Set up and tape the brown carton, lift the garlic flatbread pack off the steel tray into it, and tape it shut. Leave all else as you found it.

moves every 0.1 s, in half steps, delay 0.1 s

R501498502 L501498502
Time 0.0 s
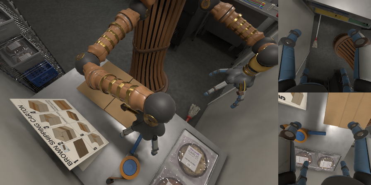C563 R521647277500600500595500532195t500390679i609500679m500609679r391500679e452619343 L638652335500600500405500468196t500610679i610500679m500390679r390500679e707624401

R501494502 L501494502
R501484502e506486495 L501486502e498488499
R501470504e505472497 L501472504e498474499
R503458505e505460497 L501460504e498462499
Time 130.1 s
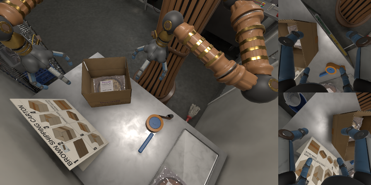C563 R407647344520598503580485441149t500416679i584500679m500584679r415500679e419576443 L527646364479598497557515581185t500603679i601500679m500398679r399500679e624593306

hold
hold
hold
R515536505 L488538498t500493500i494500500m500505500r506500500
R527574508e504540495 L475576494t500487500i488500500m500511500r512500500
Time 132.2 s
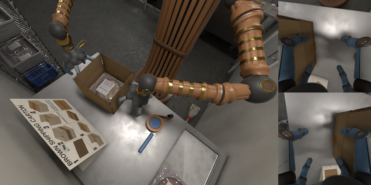C563 R425683383516598486511484402149t500416679i584499679m500584679r415500679e418602497 L505683320484598513598514514152t500585679i585500679m499414679r416500679e619594306

R570498563502554499500i503503500m500501500 L426496429498556501500m504497499e399494509
R575498555502554499500i503503500 L423498437498554501500e388498516
R578500545502552499500m501501501 L418498446498552501500e384498525
R578500539502550499500i503503500 L417498456498550501500m504498500e374498535
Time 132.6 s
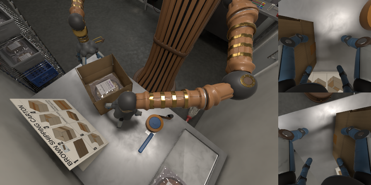C563 R441682395509598481470485406149t500416679i585500679m499585679r415500679e423608513 L488682305491598519595514473152t500585679i585500679m500414678r416500679e596593309

R573498529501544498500m501500500 L426496469498546501500e379500540
R561494521501536498500 L438494477498538501500e393496542
R535478521502522499500 L465476477498522501500m502499500
R511456526i502501500 L493454475
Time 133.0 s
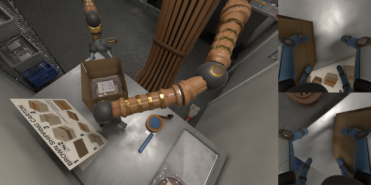C563 R453680401505598479446485418149t500416679i586502679m500585679r415500679e427613518 L475680298496598522584515447152t500585679i585500679m503413679r416500679e575591316

R499430523i499499500 L508430480m498501500
R500414515i498498500e481452500 L510414488m497502500e505456489
R499406510i498498500e477446493 L509406492e503450490
R500410508e480452492 L504408493e497456497
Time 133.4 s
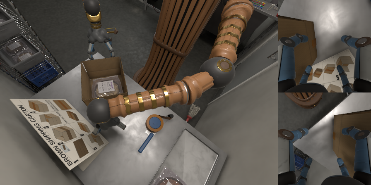C563 R453663405504598479445485418149t500416679i586501679m500585679r415500679e424604520 L476662294495598520584515447151t500585679i585500679m500414679r416500679e578581313

R501442504e486470491 L503442497e491474501
L502480499500500500500
hold
hold
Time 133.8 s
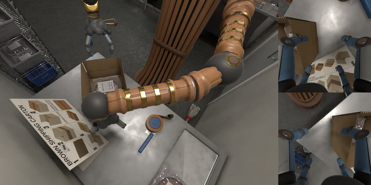C563 R452656406505598480445486417149t500416679i585500679m500585679r415500679e423600520 L475655294496598520584515447151t500585679i585500679m500415679r416500679e578578313

hold
L506498502
R504496501
R504496499 L506496502
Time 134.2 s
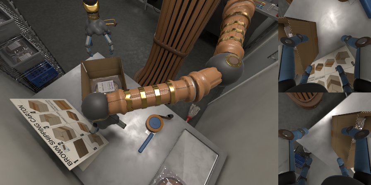C563 R453655406505598480446486417149t500416679i585500679m500585679r415500679e423600520 L476655294496598520584515447151t500585679i585500679m500415679r416500679e579578313

hold
hold
hold
R500528481499498502500 L497528522500498500500
R497552461 L491554543
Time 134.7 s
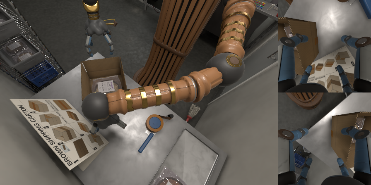C563 R452656405505598480446485417149t500416679i585500679m500585679r415500679e423601518 L476655294495598520584515448151t500585679i585500679m500415679r416500679e579579313

R504542445500498500500 L486546559
R514522435 L486522565e494514506
R521518431 L489516570e492508506
R522524434 L491524570500500500500e487514509
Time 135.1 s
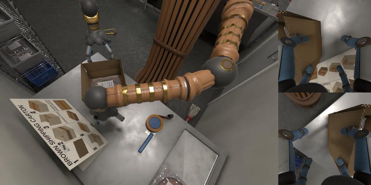C563 R453665392505598480447486416148t500416679i583498679m499583679r415500679e420606503 L472664307495598520585514449148t500585679i584501679m498417679r416500679e578583313

R517536438 L490538568i502498500e486526512
R515548444i504503500 L489550562m505496501e481532515
R514558456i504504500m503503500 L491560550i504497500e480536517
R509564469i505504500 L493566536m505496500e478538518
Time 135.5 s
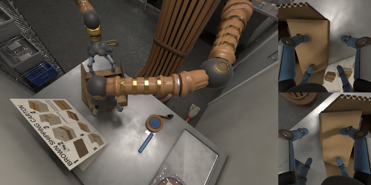C563 R457674379505598480447486416148t500416679i583499679m499583679r415500679e421611491 L470673320495598520585514449148t500585679i584500679m498417679r416500679e576589316

R507558483m502503500 L499562518i501500500m504496500e482536518
R505540497i501500500 L503542505e488526513
R501482509i499499500 L506484494i499501500m500499500e496494501
R499426516i498498500 L507426485m498501500e503464490
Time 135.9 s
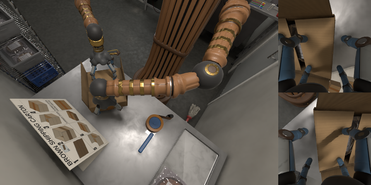C563 R457684376505598480447485417151t500416679i587502679m501586679r415500679e422615490 L469684323496598521585514449152t500585679i586499679m503413679r416500679e575592317

R497398522m499499500 L508394480m497503500e504448487
R497400522i497498500 L510396482m497503500e505448489
R500438513m499498500 L507436490m498502500
Ri499500500 L503478497m499501500
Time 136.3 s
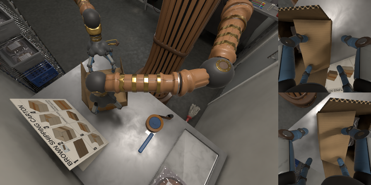C563 R456664380504598479447485417151t500416679i584500679m501586679r415500679e419605493 L470663319495598519584515449150t500585679i585500679m500415679r416500679e578582314

R500498500i500501500
R500498500
hold
Lm501500500
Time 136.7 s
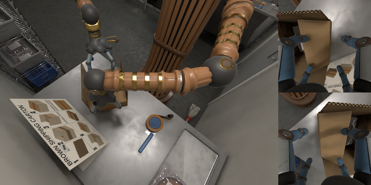C563 R456663380505598480447485416150t500416679i584500679m500585679r415500679e419605492 L470663319496598520584514448150t500585679i585500679m499415679r416500679e577582314

hold
R504496501
hold
hold
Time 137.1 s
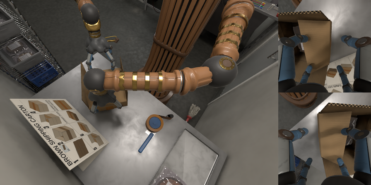C563 R456663381505598480447485416150t500416679i584500679m500585679r415500679e418605492 L470662319496598520584514448150t500585679i585500679m500415679r416500679e577582314

hold
R499450483501480504500 L533460481495514515500t500494500i495500500m500505500r506500500
R494404467503460509500e473420439 L564424463488528532500t500489500i489500500m500511500r511500500e617474452
R493410454505448512500e476414428 L581422462482534538500t500489500i488500500m500512500r512500500
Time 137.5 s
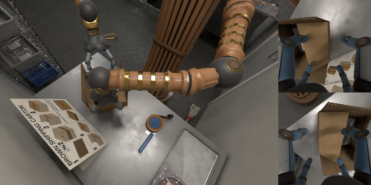C563 R454653377504598481461485409149t500416679i584501679m500585679r415500679e415596486 L475654315486598516576521439141t500580679i581500679m500420679r420500679e591578308

R489442446507440512500 L582444479480536538500t500492500i488500500m500512500r512500500
R479470445507432511500 L580472499477540541500i488500500m500512500r512500500
R471490443507428511500 L579496516470542543500t500496500i488500500m500512500r512500500
R471498443507426511500e504468426 L578508526466542544500t500494500i495500500m500505500r505500500e660550509
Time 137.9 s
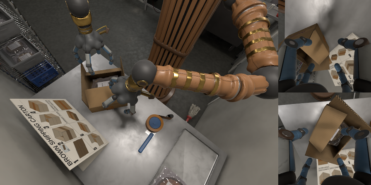C563 R450645365504599489512489401149t500416679i584501679m500585679r415500679e414585471 L493647313459591505546525415118t500572679i566500679m500434679r435500679e626582304

R475498444505426510500e508470427 L577512528462542543500t500489500i495500500m500505500r505500500
R476498442505426510500e511470424 L577518530456538541500t500497499i495500499m500505499r505500499
R478502441506428508500e515478425 L569522534454536540500t500488498i479500496m500522496r521500496
R487508448506434506500e517490430 L548532540453532538500t500496500i498500500m500502500r502500500
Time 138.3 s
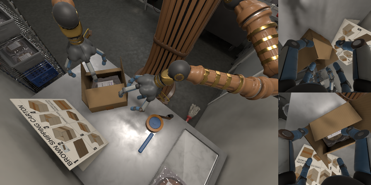C563 R444645352502600496565496424149t500416679i584501679m500585679r415500679e416578455 L508650319432573493512502401100t500563678i557500678m500443678r444500678e659595312

R495516456506442506500e517492436 L528540546452526533500t500490499i490500499m500510499r510500499
R498536472503462505500 L514550550453522530500t500501501i509500502m500491502r491500502
R499556489499484502500 L506550550452518527500
R501570502499496502500 L502550555450514526500
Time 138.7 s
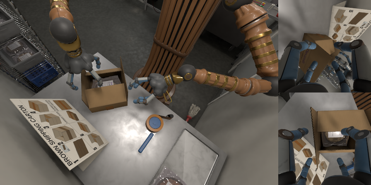C563 R443653345501600500585500448149t500416679i584501679m500585679r415500679e419580446 L511660329415551484497465406094t500558679i556500679m500444679r444500678e674620329

R506576506e507540496 L501552559450512526500e532632627
R507576504e507538496 L498550562453510525500e523624637
R509574505e509540497 L485538577463508518500e499604619
R511570505i500499500e509540497 L470524589478504510500
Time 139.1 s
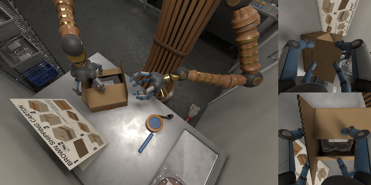C563 R445670345500600501585500448149t500416679i584500679m500585679r415500679e420589446 L510669344406528478499435424099t500559679i559500679m500441679r441500679e679647357

R508554502 L454508576491502503500
R508538502 L442498551498500499500
R505522504499498502500 L444496520504500487500e427522473
R505520504i500500501 L452498500508500473500e420508448
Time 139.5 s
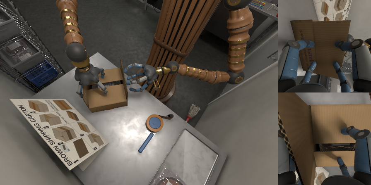C563 R446676346502600500585498448149t500416679i584500678m500584678r415500679e421594447 L498670355407529477497432427099t500559679i559500679m500441679r442500678e667657362

Rm499501501 L462500493509500465500r498500501e414504446
Ri503501502 L469502493509500457500e402514464
Ri505505501m500501501r501501500 L472510496510500453500r497499502e394510463
Ri505505501m502502501 L470520495512500454500e389502460
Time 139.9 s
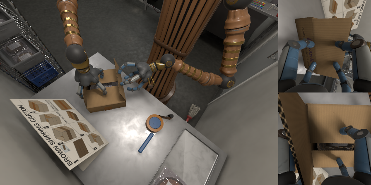C563 R445677345502600501586499448151t500413679i581496679m497584679r412496678e422593445 L494669354418553480480440422101t500561679i559500679m500441679r443503677e650659354

R510512503i506506501r505505501 L466536494513500452500r496497503e380500461
R510510503t500505500i506507501m504503501r506506501 L463554491512502447500r495496504e374488453
R508490500t500508500i505507501m505503501r508511501 L464566493509502457500r491497505
R504456499t500510500i504507500r511515501 L470574497505502476500t500504503r486499506
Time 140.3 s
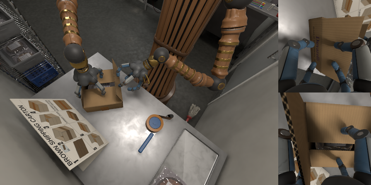C563 R443676345502600501585499448159t500407678i587502680m499585679r408488678e421593446 L491674353433573483468451419092t500553676i559500679m500441679r452498675e634659350

R505418497t500514501i494500500m501493500r510514502e491450495 L479570500503502490500t500508504r481501506
R505394497t500522501i479497499m499479499r524511502e490440497 L488552498501502496500t500510504r478502506
R497384497t500532500i463497497m499464496r540509500e493442496 L494534498501502496500t500510504r477502505
R485384495t500535498i460498495m499461494r548505497e496440493 L495522496502502494500t500510503r478501504
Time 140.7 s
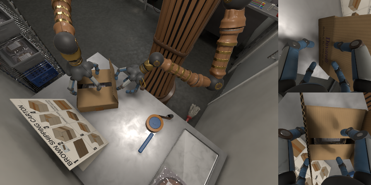C563 R439657344500600500585500448128t500420679i569501679m500567679r419496679e419582447 L489683354432572483468451419097t500557679i559500679m500441679r444498679e636661353

R483410495t500520499i481499498m500482498r528502499e499450491 Lt500508502r481502502e482496490
R492456498t500512499i494499499m500493499r513500498
Rt500514499i495500500m500494500r510500498 Lt500503500r491502500
Rt500511499i498500500m500497500r506500498 L500496500t500498499r495502500
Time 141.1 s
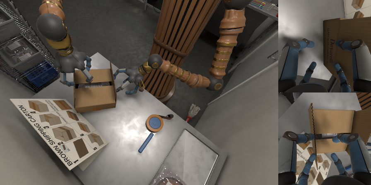C563 R436646343500600500585500448084t500442678i548500676m500546676r445496678e418576446 L489685353434573484466452419103t500564681i559500679m500441679r432499681e635661352

Ri500500501m500500501r503500500 Lt500497498r497503500
Rt500504500i504500502m500505502r498501501 Lt500497498r498503499
Rt500502500i506500501m500506502r496502501 Lt500495498i496500499m500504499r504502498
Rt500501500i505500501m500505501r496504501 Lt500499500i500501500m500499500r505502499
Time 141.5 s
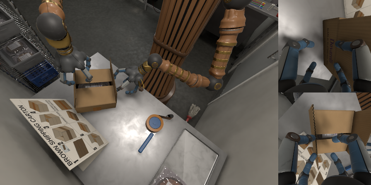C563 R436645343500600500586500449082t500445679i549500678m500547677r447496678e418575446 L488685354434574484466452419099t500560679i559500679m500441679r435499680e635661352

Rt500501500i505500501m500504501r496504501 Li501500500r505502499
Rm500504501 Lr504502499
Rt500501500i503500501r498501500 Li501500500
Ri502500500 Lr502502500
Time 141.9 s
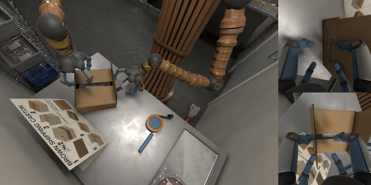C563 R436645343500600500586500448088t500444679i554500679m500552678r443499679e418575446 L488685353434573484466452419098t500558679i559500679m500441679r441500678e635661352

Rr499501500 Lr500501501
Ri501500500m500501500r499501500 Lt500502500r500500501
hold
R492498498502500494500t500508498i491500498m500491498r510501498 Lr499500500
R467500492503500482500t500519494i476500492m500476492r525501493 Lt500502500
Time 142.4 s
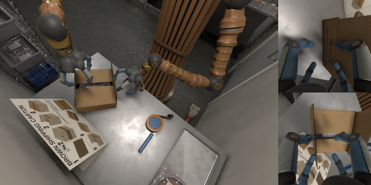C563 R435645343501600501586499449088t500444679i554500678m500552678r442499678e418576446 L489685353434573484466452419099t500559679i559500679m500440679r442500679e635661352

R451504489506502475500t500529489i462500484m500463484r540501485 Lr498500500
R443506487506502473500t500524491i468500486m500468486r535502486
R447512488506500473500t500521493i475500489m500475489r526501489 Lr499500500
R457520491506500475500t500485509i520500513m500520513r481501512 Lt500499500
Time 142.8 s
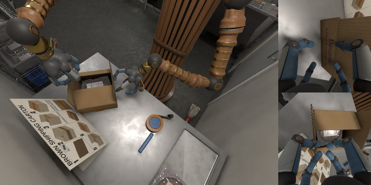C563 R424648340523597506584484448020t500475668i516500663m500514663r482500664e421581440 L488685353434574484466452419101t500560679i559500679m500440679r440500679e635660352

R472530496504500480500t500485511i520500516m500522516r480500515
R492548500503500482500t500488509i519500513m500521513r483500512e521526465
R511556504504500487500
R524550505503500490500t500503499i496500499m500496499r504500499
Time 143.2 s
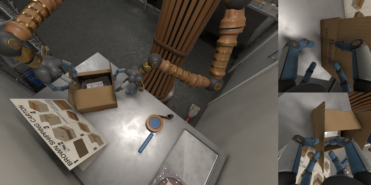C563 R421657340537592509580473447053t500462679i535500679m500535679r464500679e425587434 L488685353434574484466452419100t500560679i559500679m500440679r440500679e635661352

R541532510501500498500t500514494i480500491m500481491r520500491
R564512516497500510500t500502500i501500500m500501500r501502500
R586506520497500518500r502505501 Lt500503501r499502501
R603516519496498520500r502506501e488506534 Lt500506502r497505502
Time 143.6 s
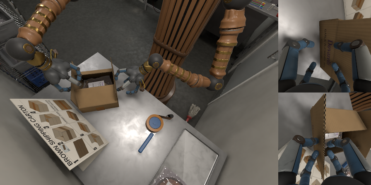C563 R428661343529595507582480446055t500455680i531500677m500530677r462488679e422590441 L490684354433573484467452419092t500552676i559500679m500440679r447492676e637661353

R610534517494498519500t500511498r504511500 Lt500510503r492506503
R612556516493500517500t500519497r506518500 Lt500514504r488510505
R501500498500500500500t500528495r508525500 L501500498500500500500t500518505r483514506
R490494497503500490500t500538492m498504502r511533500 Lt500521506r480518507
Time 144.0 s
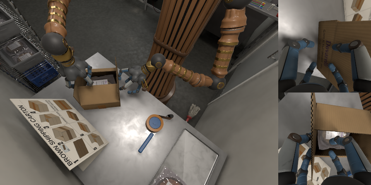C563 R433661344508599506587495450064t500451683i536500678m501534678r459484680e420586444 L494683354432571484469452418091t500551677i559500679m500440679r451490676e641661354

Rt500530490r511525497 Lt500520504r479515505
Rt500523491r511518497 Lt500516503r479514503
Rt500523490r512519496 Lt500516502r477514503
Rt500522490r513520495 Lt500516502r475515503
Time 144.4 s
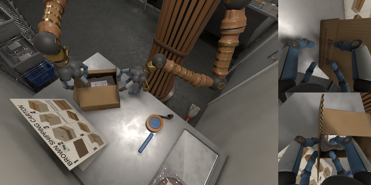C563 R431661344509600504585495448053t500462681i536500678m500535679r460496680e420586446 L494684353433572483469452418098t500558679i559500679m500440679r449495678e641661354

R531506501r514520495 Lt500516502r473516502
Rt500521490r514520494 Lr471517502
Rr515520494 Lt500516502r470518502
Rr516520494 Lr468518501
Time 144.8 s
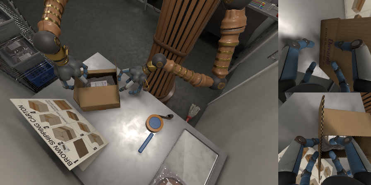C563 R430661344509600504585494447051t500465679i536500678m500535679r460499679e420586446 L494684353433572483469452418099t500559679i559500679m500440679r449497678e641661354

Lr467518501
R533502502t500516491i503500500m500503500r514519494 L488494498t500516501r465519500
R531480501t500509492i509500500m500509500r508519494 L506484502501502502500r464519500
R529458502t500500493i514500500m500514500r501518495 L524474505500502508500r462518500
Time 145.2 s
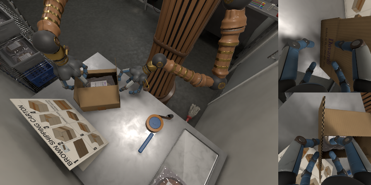C563 R431659344510599503585494447049t500469676i538500678m500538679r460503679e419585446 L496683354433572483468451419103t500563679i559500679m500440679r446501678e643660354

R522452503503500497500t500488497i517500500m500517500r493515496e502474488 L526468504495502522500r464516500e557478490
R513454504502502501500t500478501i521500500m500518500r484514497 L524470505492502533500t500505501r473512499e578472497
R505458506498502506500t500469503i521500500m500519500r478506499 L523474507491502541500t500498500r485507498e587472508
R498466508497504510500t500466502i519500500m500519500r473499499 L522476509490502545500t500489499r507498500e585474516
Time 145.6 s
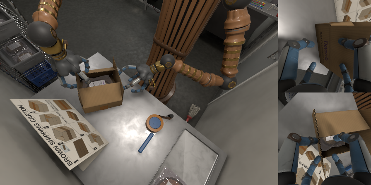C563 R432649344508600503584495446091t500448675i560500679m500559679r445518676e418579447 L500677355418553481479441422113t500573680i559500679m500440679r412515678e660655354

R498470508496506511500t500468502i518500500m500519500r473491501 L522476509490502547500t500488499r524491501e579482530
R498474508494508513500t500479502i517500500m500519500r479486502 L520478508490504545500t500490499r526489501e566498552
R498484506t500489503i514500500m500514500r487487503 L514486509493504529500r519489500e540506541
R501494504499502502500t500497502i508500500r494491502 L506494506e512502514
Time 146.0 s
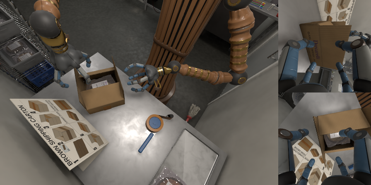C563 R432644346500600500582500442145t500416678i581500679m500581679r417505678e417576449 L504671357406526480497432427100t500560679i559500679m500440679r436504679e674654363

Rm500504500r498495501 Lr504496500
R500500500
Lr501499500
hold
